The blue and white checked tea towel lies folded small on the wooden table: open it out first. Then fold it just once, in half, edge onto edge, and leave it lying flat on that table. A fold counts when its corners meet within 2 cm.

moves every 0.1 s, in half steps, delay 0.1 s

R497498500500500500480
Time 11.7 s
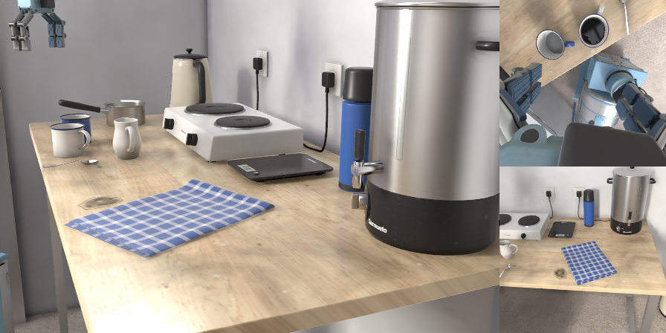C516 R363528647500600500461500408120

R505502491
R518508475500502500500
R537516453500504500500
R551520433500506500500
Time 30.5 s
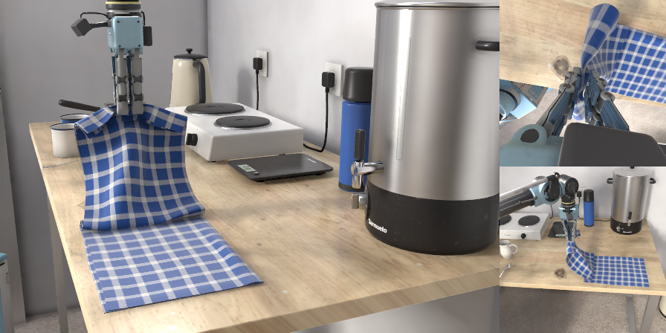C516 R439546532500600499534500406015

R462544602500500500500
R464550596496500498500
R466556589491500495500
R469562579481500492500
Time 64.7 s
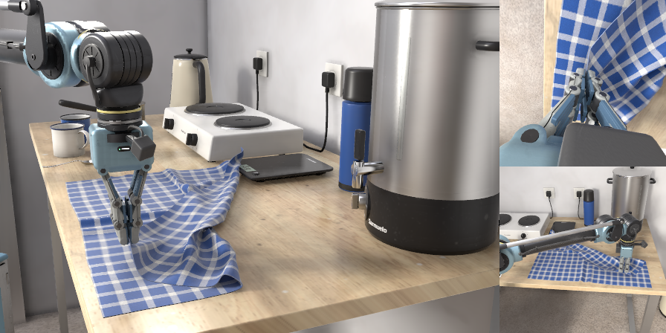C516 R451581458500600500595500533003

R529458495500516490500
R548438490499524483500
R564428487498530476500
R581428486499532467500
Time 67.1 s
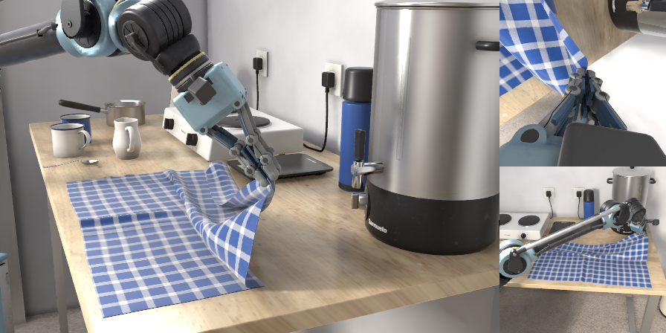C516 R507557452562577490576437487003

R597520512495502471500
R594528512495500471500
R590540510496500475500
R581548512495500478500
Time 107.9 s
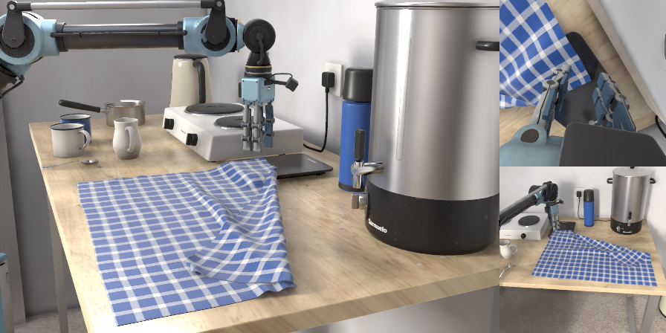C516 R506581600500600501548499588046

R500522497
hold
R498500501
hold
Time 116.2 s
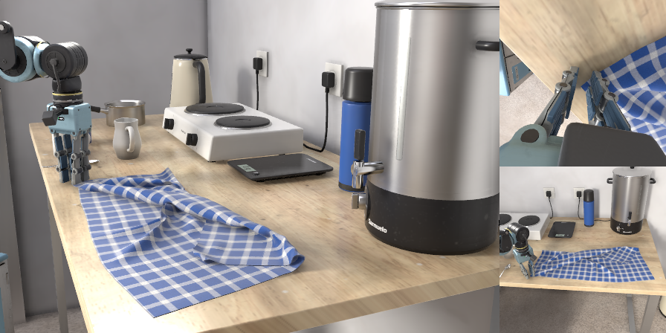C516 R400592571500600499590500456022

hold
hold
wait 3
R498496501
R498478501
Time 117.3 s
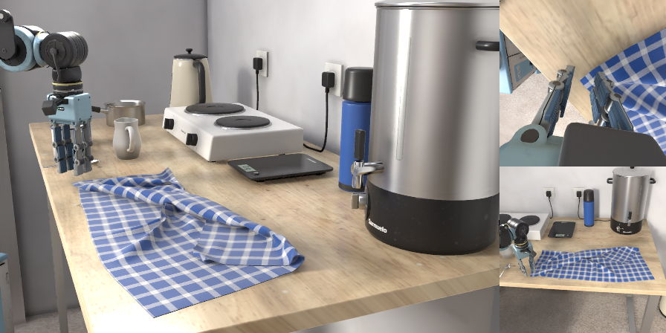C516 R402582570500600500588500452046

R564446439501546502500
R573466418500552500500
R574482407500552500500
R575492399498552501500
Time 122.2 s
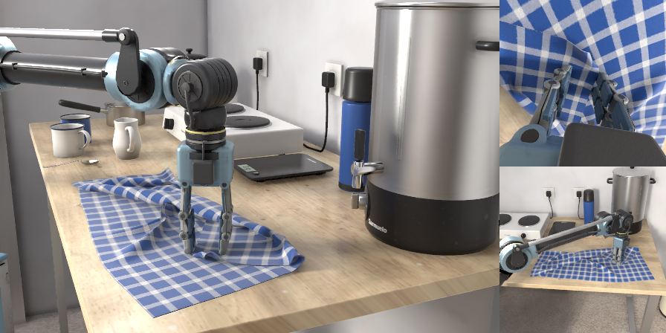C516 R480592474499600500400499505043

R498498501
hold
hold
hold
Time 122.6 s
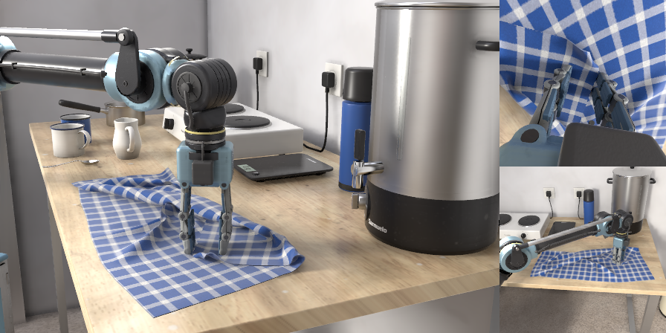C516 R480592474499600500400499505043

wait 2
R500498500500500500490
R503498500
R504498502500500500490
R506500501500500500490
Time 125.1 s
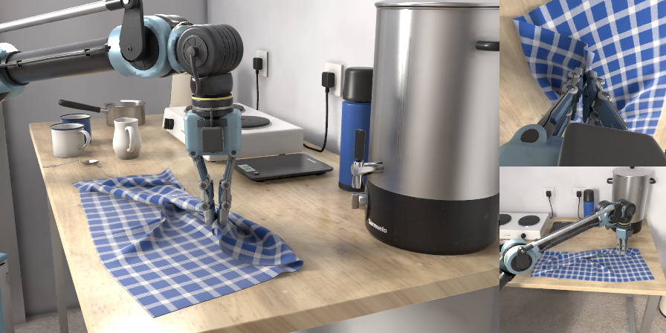C516 R485574471505600496400505499008

R509396473479484473500
R495414455480478478500
R475442433480472485500
R459486420486472496500
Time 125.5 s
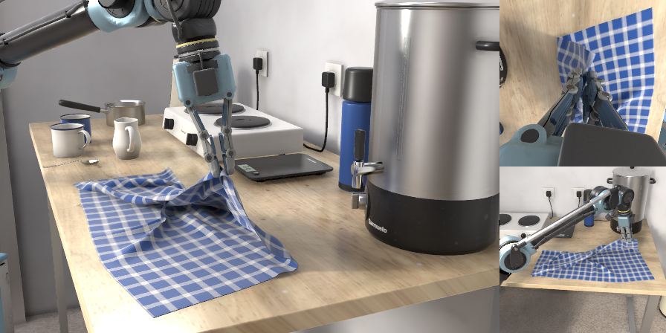C516 R486555464521597486403519483008

R450522422492474506500
R448552426497478512500
R450562438501482514500
R457570447504484515500
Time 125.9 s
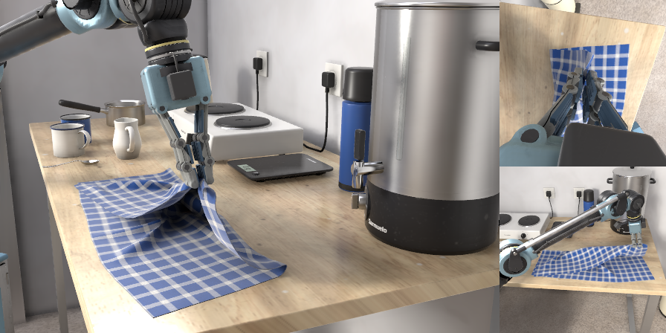C516 R476561448520597485407513465008

R462574453505486516500
R470568463506488513500
R476558470506492511500
R484548477505494509500
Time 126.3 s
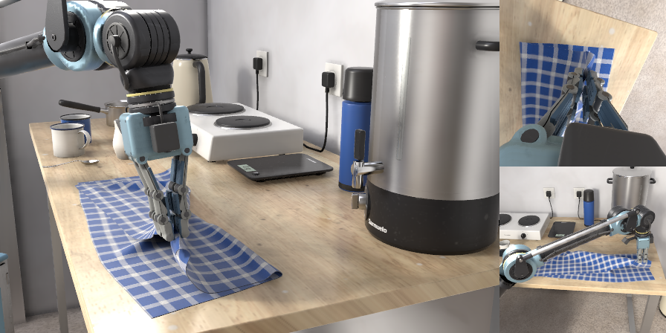C516 R470574440512599490410507457008

R490540485503494507500
R494522492
R496504498500498500495
R498496501500500500500
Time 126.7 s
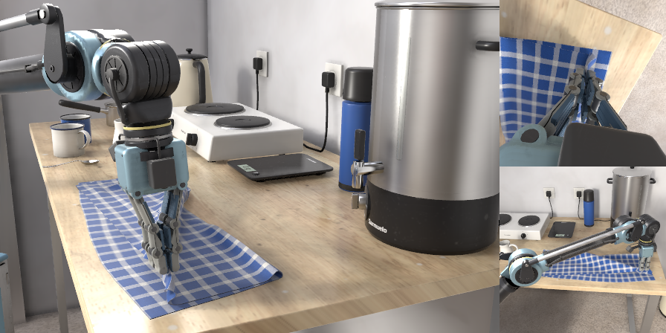C516 R467583436508599493411504454004

hold
hold
hold
hold
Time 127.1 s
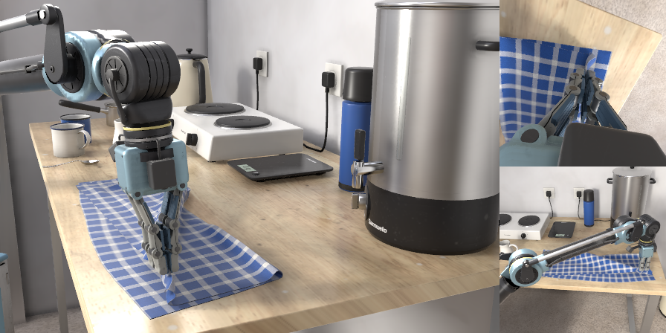C516 R467583436508599493411504454003

R486504496503498503500
R475512492505496506500
R471518490506494508500
R475518492506494508500
R482520494506496508500
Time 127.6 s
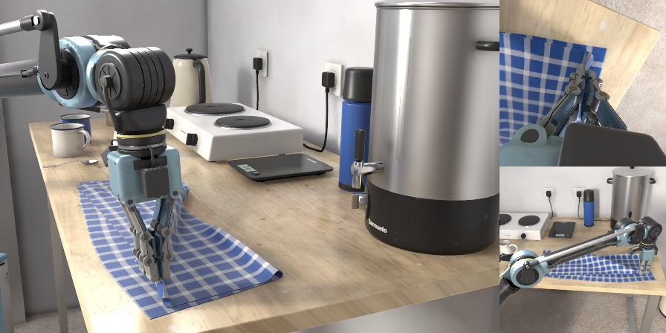C516 R464586435504600496412502452003

R489518496505498506500
R496512498503498503500
hold
hold
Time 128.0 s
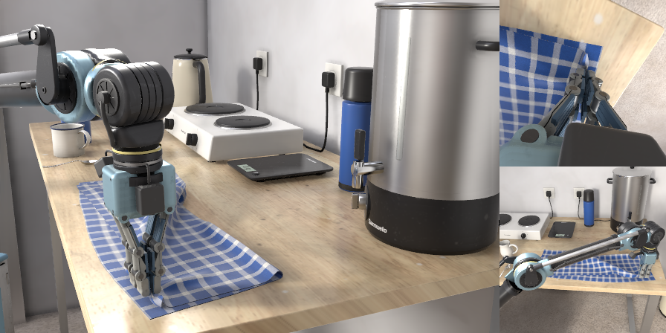C516 R461590434500600500413500450003

R498498501
R498498501498500501527
hold
R501496502
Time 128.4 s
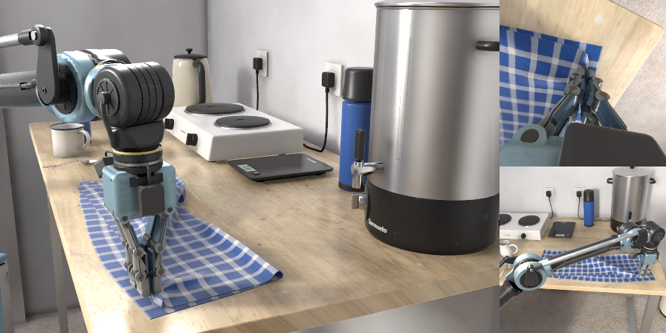C516 R462590434500600499413500450014

hold
R500488503499500498500
R498472504496500495500
R500456510494498492540
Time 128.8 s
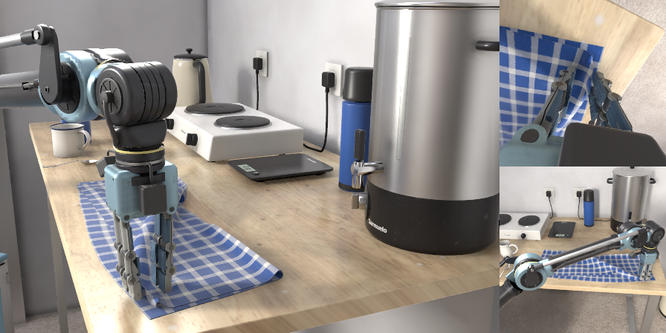C516 R462589434500600499413500450030

R506450521494496492500
R516448536495494494500
R526452551497490497500
R528456560499488498500
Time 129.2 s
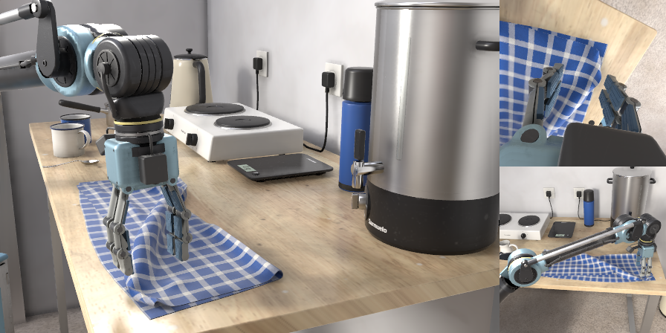C516 R464580438505600495415502448070

R527468553500488500500
R517476537500492500500
R508488519
hold
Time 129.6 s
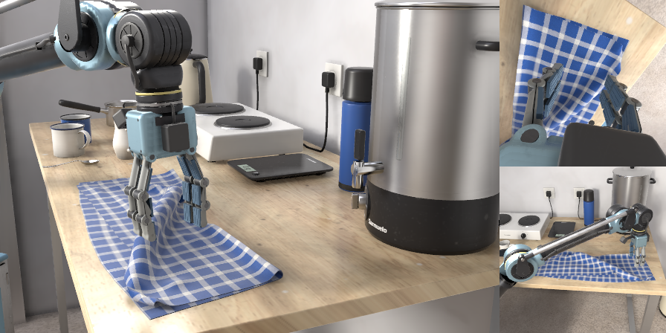C516 R469573448505600495419501441070

hold
hold
R490498523501502502530
R484498551503504503500
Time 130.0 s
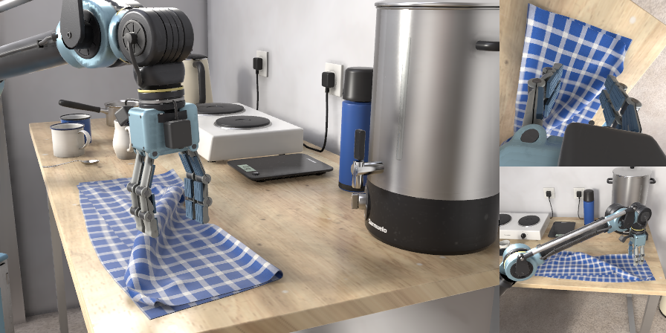C516 R469573450505600496419501442071

R475498584503508503500
R469500605504510505524
R462500625507510505500
R459502631507510505500
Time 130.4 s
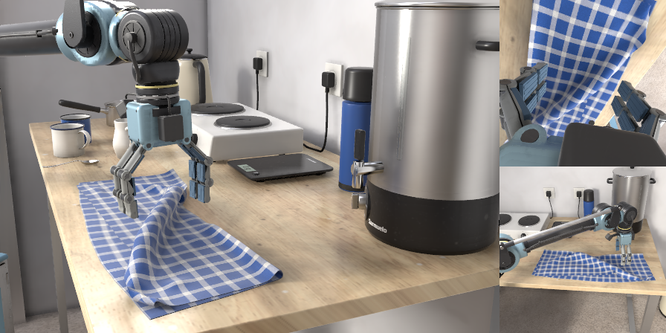C516 R464574471502600498415501447110

R457502635505510503500
R455504636503510503500
R454506634503510503500
R454508634501510502500
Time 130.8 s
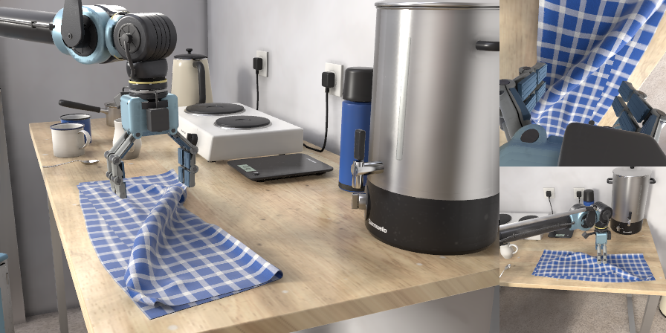C516 R455576499500600499412500453110

R455508633503510500500
R455508633503510500500
R455508633503510500500
R454506634503508500500
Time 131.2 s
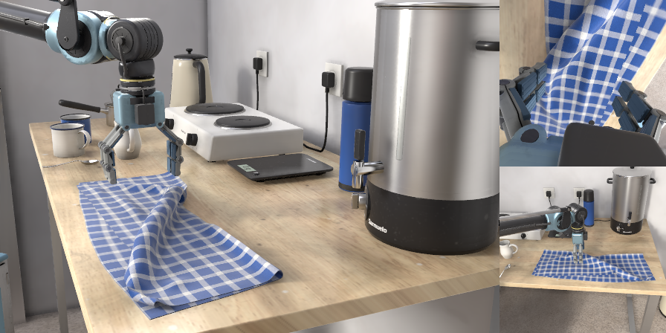C516 R446578526500600499408500460110

R454506634501508502500
R457510629501508502500
R462518612503508500500
R469526592503506500500
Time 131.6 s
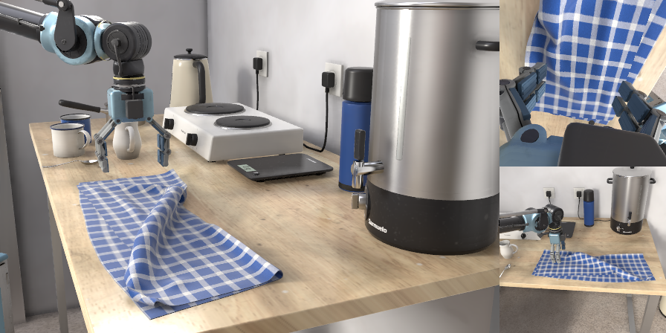C516 R437581552500600499406500466110

R476538573
R482546561
R486544547
R489536534
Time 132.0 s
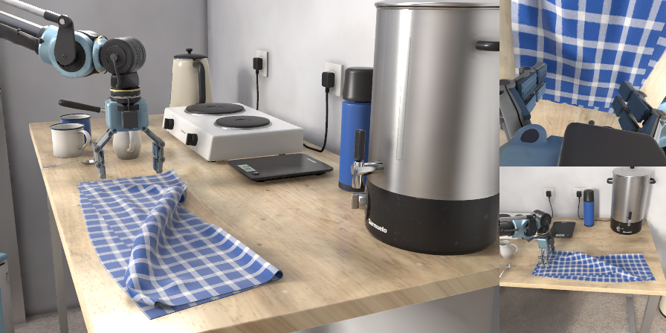C516 R433591565500600499406500467110

R494520518
hold
hold
hold
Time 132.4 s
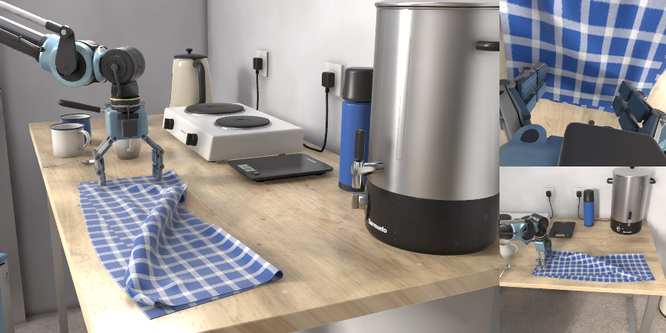C516 R432593567500600500406500467110

R498498501
R498502501
R498506501
R498510501
R498510501
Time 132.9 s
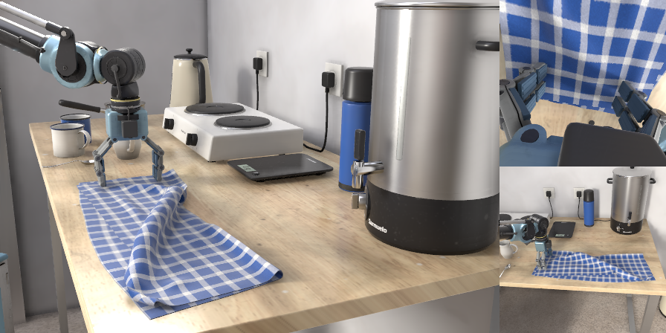C516 R432595568500600500406500467110

R498510501
R498498501
hold
hold
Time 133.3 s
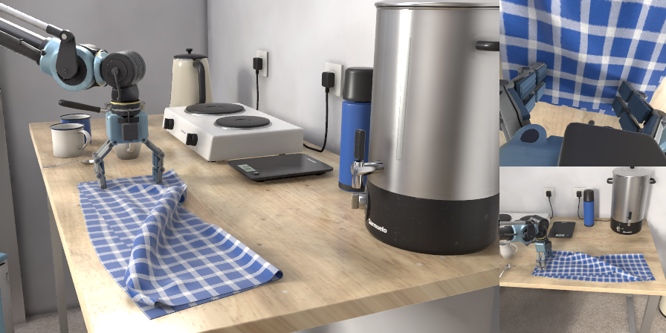C516 R432595568500600500406500467111

hold
hold
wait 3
R498500504
R492502519
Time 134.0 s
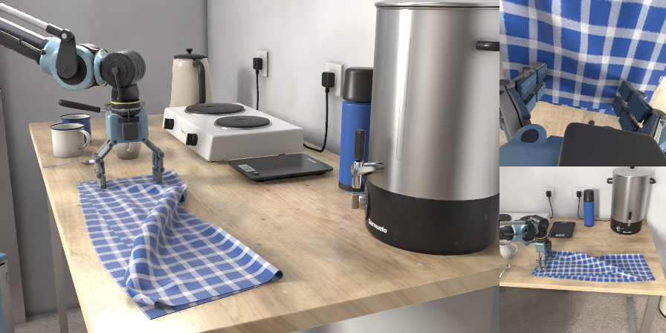C516 R432595568500600500406500467111

R486502537
R480500549
R478500553
R480502555
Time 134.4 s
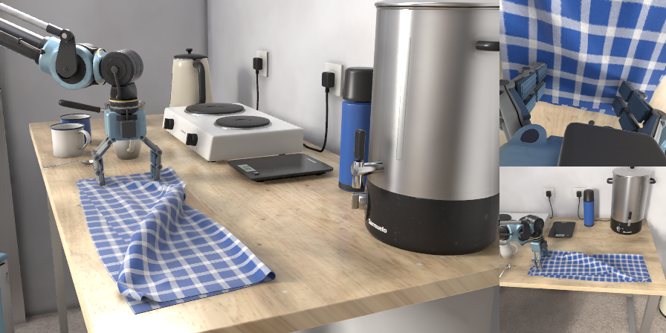C516 R429595576500600499406500467111

R481502553
R482502548
R486502537
R491502520
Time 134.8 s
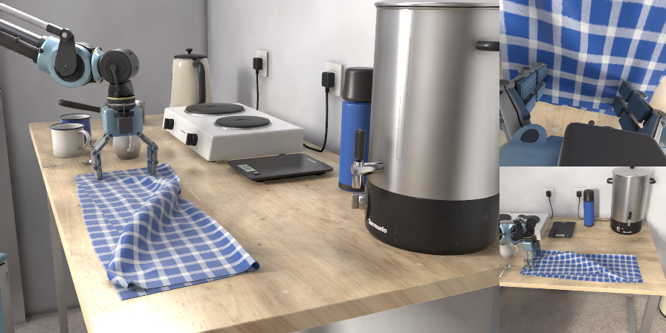C516 R426595585500600499406500467111

hold
hold
hold
R497480503500500500496
R491462502500502500490
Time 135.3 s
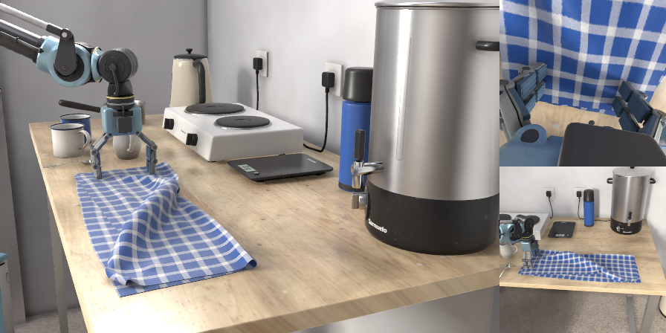C516 R426595586500600500406500467111

R479458499500514500460
R468466495502526499460
R467476493502526499500
R479486496500514500500
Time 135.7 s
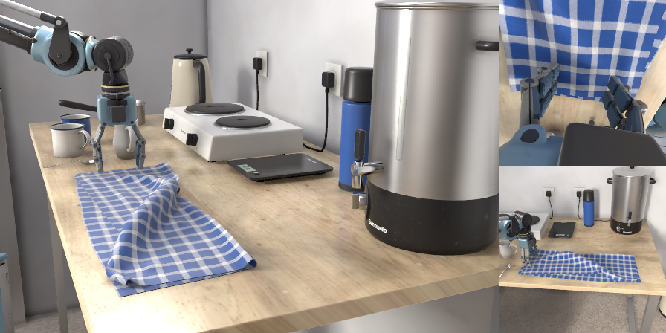C516 R421588586500600500402500478060

R494494499500504500485
R498498501
hold
R494496499500502500500
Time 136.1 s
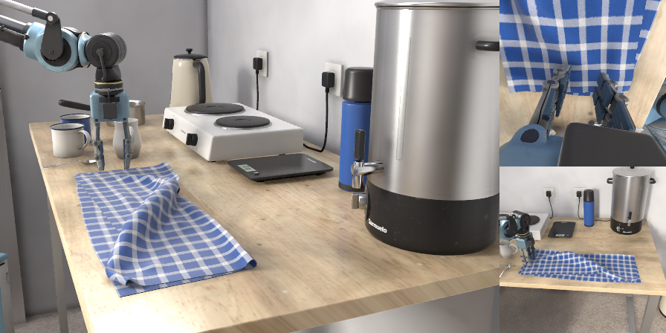C516 R420587585500600501402500482046

R486494498500510500500
R473490496500520500500
R461488493500530500500
R453486492500534500500
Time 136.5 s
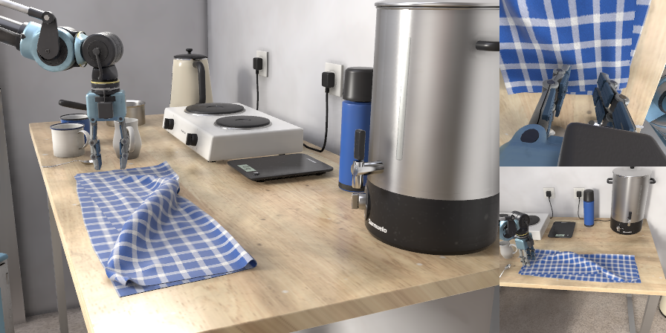C516 R417586585500600501400500492046

R450486492498538501500
R450492492498538501500
R450508492498538501500
R454520493500534503500
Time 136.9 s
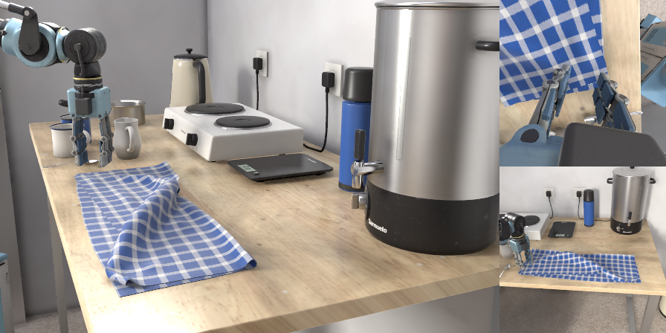C516 R406585583500600500402500519046

R465526495501526502500
R478522495501518502500
R488512497
R496502501
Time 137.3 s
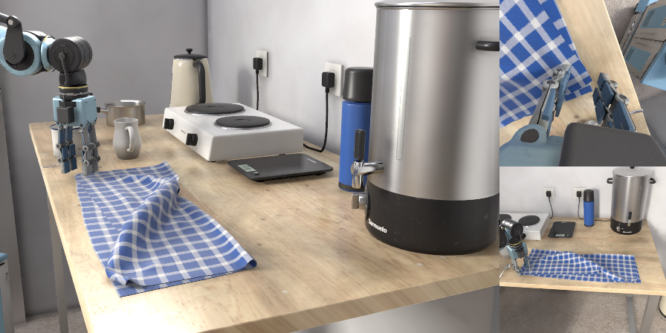C516 R400589581499600501406499535046

hold
hold
R498498501
R498502501
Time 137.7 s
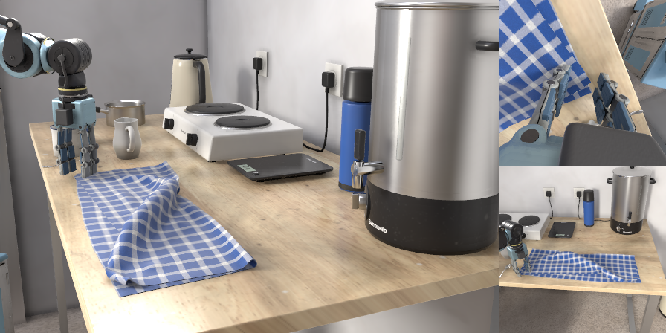C516 R400590581499600501407499536046

R498506501
R498508501
R498508501
R498498501
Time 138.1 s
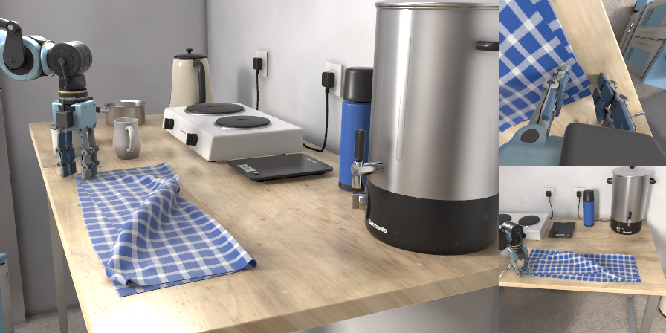C516 R400591581499600500407499536046

hold
hold
hold
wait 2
R498498501500500500489
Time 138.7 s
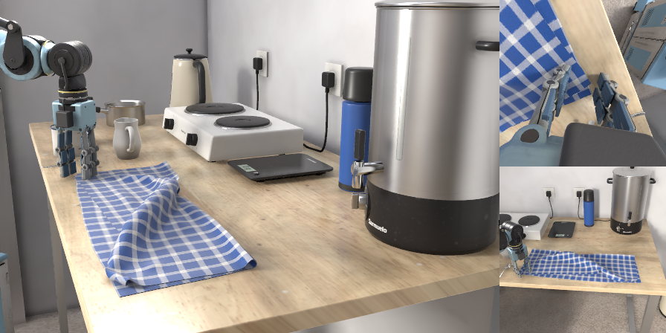C516 R400591581499600501407499536046

R501498502
R504498499500500500478
R506500498
R506500498500500500490
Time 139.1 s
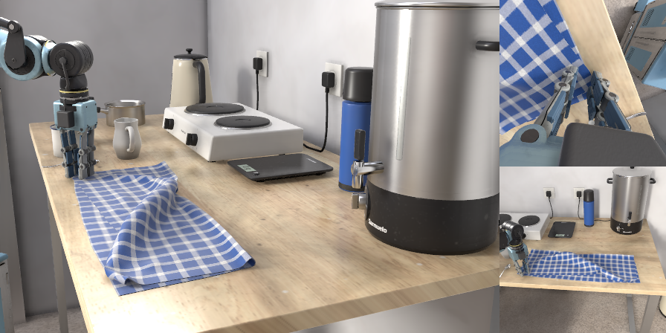C516 R401591581499600500407499536024

R506498498500500500490
R506498498500500500493
R506498498500500500493
R506500498500500500495
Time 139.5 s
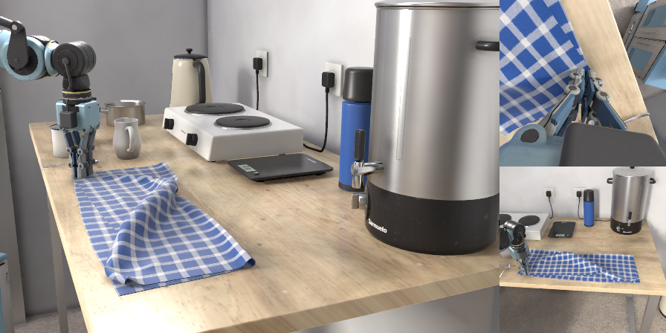C516 R403591580499600500407499536003

hold
R501498502
R500498503
hold
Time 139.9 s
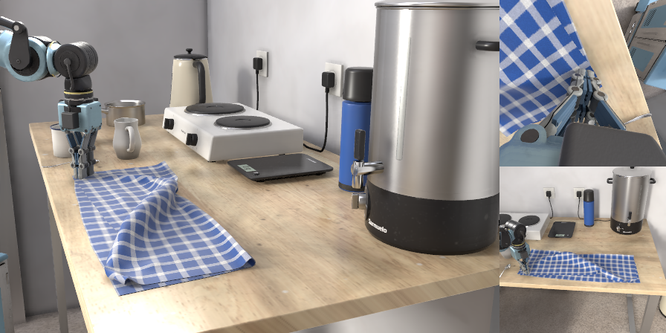C516 R404592580499600500407499536000

hold
R498496501500500500540
R496490501500500500540
R494484502500500500540
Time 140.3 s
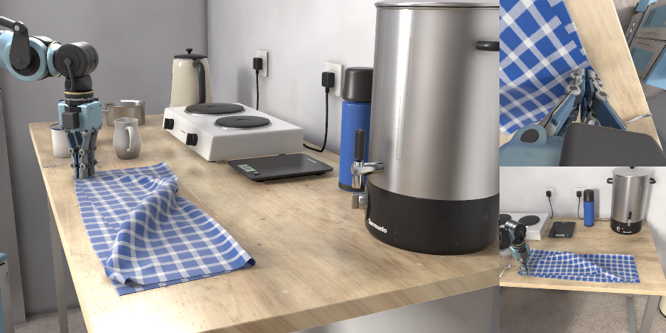C516 R404591580499600501407498536023

R489486506499500498524
R485490507
R481494508
R482496507499500498500
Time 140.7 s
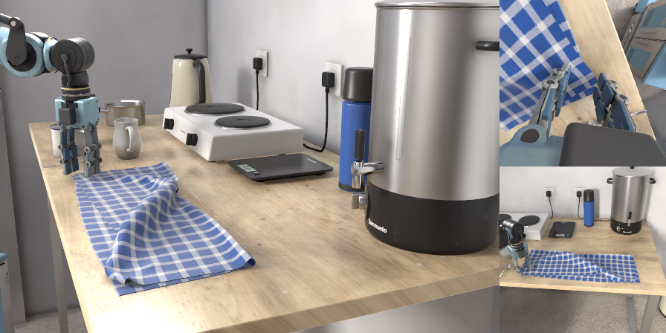C516 R401589581499600500407499536047

R488498507
hold
R498498501
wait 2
R498500501502500499500
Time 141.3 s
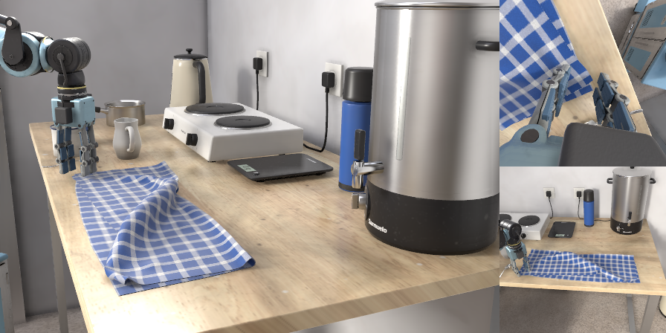C516 R400589582500600499407500536047

R498504501
R497506500
R500508500
R498508501
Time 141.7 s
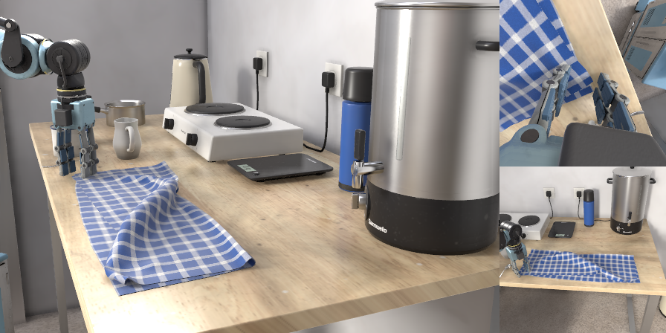C516 R400591582500600500407500536047

R498506501
R498498501
hold
hold
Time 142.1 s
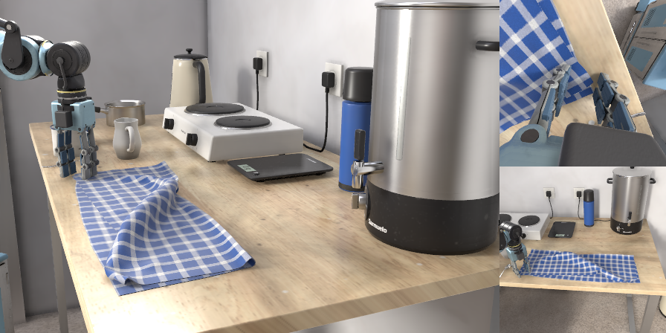C516 R400591582500600500407500536047

hold
hold
hold
R498498501500500500488
R500498500
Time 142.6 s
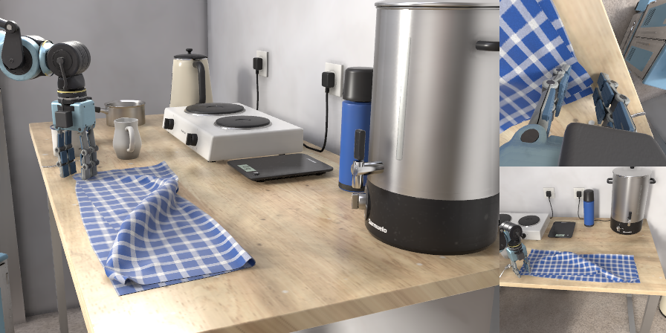C516 R400591582500600500407500536042

R503498500501500502481
R504500499
R506500498500500500490
R506498498500500500490
